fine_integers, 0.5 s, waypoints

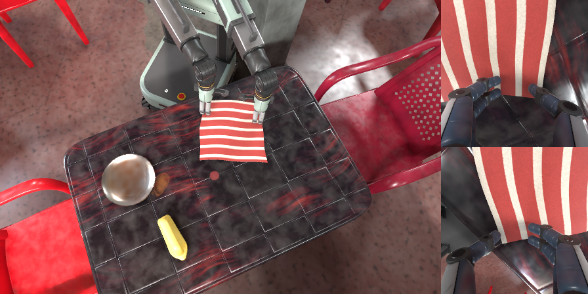R 416 324 740, 1 0 -100, 98 21 1, 45, tips 0 -32 145, 12 30 146, -12 30 146. L 372 527 737, 0 1 -100, -98 -22 0, 45, tips 0 32 145, 12 -30 146, -12 -30 146. Camera 939 591 1860, -31 -13 -94, -38 92 0
41625,32438,73974,19658,24410,162,4484,0,-3180,14518,1151,3018,14642,-1151,3008,14629,37206,52681,73749,-24485,19600,144,4466,0,3170,14534,1152,-3009,14634,-1152,-3002,14641

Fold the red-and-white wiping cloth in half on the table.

41494,32290,73911,19750,24339,7,4759,0,-3366,14512,1152,3218,14642,-1152,3208,14629,37233,52439,73643,-24432,19679,132,4737,0,3270,14534,1151,-3235,14721,-1151,-3216,14731
